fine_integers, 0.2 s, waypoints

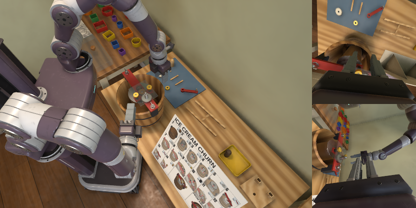R 330 -28 387, -5 100 0, 0 0 100, 17. L 421 210 277, 1 1 -100, 72 -69 1, 40. Base. Camera 508 -413 1078, -11 51 -86, 99 8 -8
32968,-2793,38675,475,-21965,-21965,1705,42065,20995,27660,-28860,-12391,-250,3981,0,0,0

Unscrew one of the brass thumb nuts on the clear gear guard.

32962,-2811,38681,465,-21998,-21955,1705,38627,18024,29795,-30442,-7723,32,3981,4,-4,1
